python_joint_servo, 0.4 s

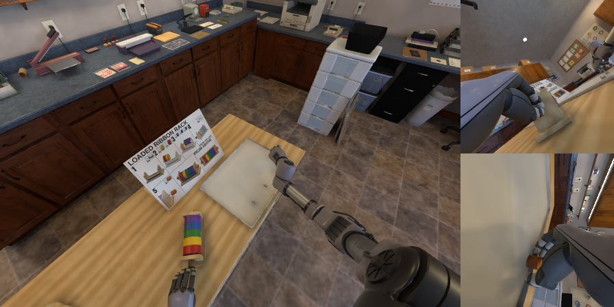R joints 0 31 68 -28 -34 13, 459 -651 23, -2 -76 -65, 100 -3 0, 41, tips 15 18 124, 23 73 125, 5 75 125, -13 75 121, -34 76 109. L joints -31 -6 112 101 -45 -108, 338 22 61, 64 -56 -53, -40 35 -85, 0, tips 15 -41 124, 21 -51 125, 5 -49 125, -11 -51 122, -29 -52 110. Torso joints 460. Base. Head -42 52. Camera 216 -50 806, 46 -41 -79, -67 -74 0
right.servo_j([0.006, 0.548, 1.192, -0.481, -0.599, 0.225])
right.gripper.move(0.041)
right.move_thumb(0.015, 0.018, 0.124)
right.move_index(0.023, 0.073, 0.125)
right.move_middle(0.005, 0.075, 0.125)
right.move_ring(-0.013, 0.075, 0.121)
right.move_little(-0.034, 0.076, 0.109)
left.servo_j([-0.540, -0.107, 1.955, 1.766, -0.794, -1.887])
left.gripper.move(0.000)
left.move_thumb(0.015, -0.041, 0.124)
left.move_index(0.021, -0.051, 0.125)
left.move_middle(0.005, -0.049, 0.125)
left.move_ring(-0.011, -0.051, 0.122)
left.move_little(-0.029, -0.052, 0.110)
torso.move(0.460)
base.move(0.000, 0.000, 0.000)
head.move(-0.733, 0.908)

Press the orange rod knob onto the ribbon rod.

right.servo_j([0.010, 0.550, 1.192, -0.476, -0.601, 0.219])
right.gripper.move(0.021)
right.move_thumb(0.015, 0.028, 0.124)
right.move_index(0.022, 0.064, 0.126)
right.move_middle(0.005, 0.064, 0.125)
right.move_ring(-0.013, 0.065, 0.121)
right.move_little(-0.032, 0.065, 0.109)
left.servo_j([-0.539, -0.108, 1.954, 1.765, -0.794, -1.886])
left.move_thumb(0.015, -0.045, 0.123)
left.move_index(0.021, -0.049, 0.124)
left.move_ring(-0.012, -0.052, 0.122)
